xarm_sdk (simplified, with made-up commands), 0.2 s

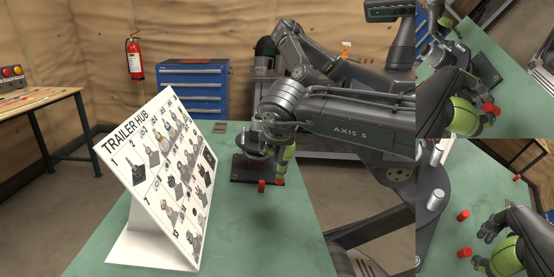R 354 -65 80, -1 -2 -100, 97 -25 -1, 26, tips 15 26 124, 24 67 126, 6 67 125, -10 40 66, -21 39 60. L 343 261 112, 0 0 -100, 12 99 0, 10, tips 14 -34 124, 24 -60 126, 7 -58 125, -10 -40 59, -21 -40 54. Base. Camera 428 748 423, 16 -89 -43, -99 -17 -2
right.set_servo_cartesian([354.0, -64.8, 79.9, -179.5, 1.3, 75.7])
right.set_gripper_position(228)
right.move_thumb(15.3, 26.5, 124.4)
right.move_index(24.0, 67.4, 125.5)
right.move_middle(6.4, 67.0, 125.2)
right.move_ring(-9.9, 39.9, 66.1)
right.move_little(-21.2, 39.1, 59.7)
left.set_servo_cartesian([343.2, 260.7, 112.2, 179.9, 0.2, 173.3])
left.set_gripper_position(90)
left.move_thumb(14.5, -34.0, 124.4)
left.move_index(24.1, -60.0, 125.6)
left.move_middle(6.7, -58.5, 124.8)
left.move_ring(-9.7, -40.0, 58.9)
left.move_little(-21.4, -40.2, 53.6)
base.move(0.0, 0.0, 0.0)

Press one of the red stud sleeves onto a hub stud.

right.set_servo_cartesian([354.2, -64.9, 79.7, -179.5, 1.3, 75.7])
right.set_gripper_position(226)
right.move_thumb(15.1, 27.2, 123.9)
right.move_index(23.9, 67.5, 125.5)
right.move_middle(6.9, 67.5, 125.6)
right.move_little(-21.0, 39.1, 59.7)
left.set_servo_cartesian([342.0, 218.2, 141.1, 179.9, 0.2, 167.8])
left.set_gripper_position(0)
left.move_thumb(16.5, -46.1, 121.3)
left.move_index(23.1, -53.0, 123.6)
left.move_middle(5.7, -53.5, 123.8)
left.move_ring(-9.7, -41.0, 56.9)
left.move_little(-21.3, -40.8, 52.4)
base.move(0.1, 0.1, 0.0)
